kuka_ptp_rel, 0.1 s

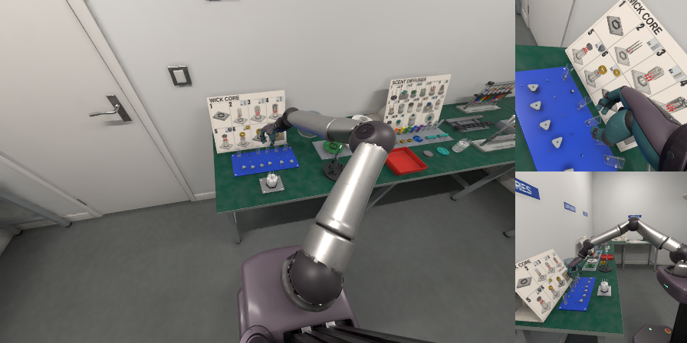R joints 38 61 53 74 -31 35 -29, 695 -16 882, -1 0 -100, 82 57 -1, 32, tips 15 23 124, 24 70 126, 6 71 126, -10 41 66, -21 39 59. Torso joints 637. Base. Head -9 52. Camera 18 141 1517, 61 -9 -79, -15 -99 0

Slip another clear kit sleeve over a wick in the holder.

PTP_REL {A1 -0.68, A2 0.07, A3 -1.04, A4 -0.23, A5 -0.04, A6 -0.76, A7 1.38}
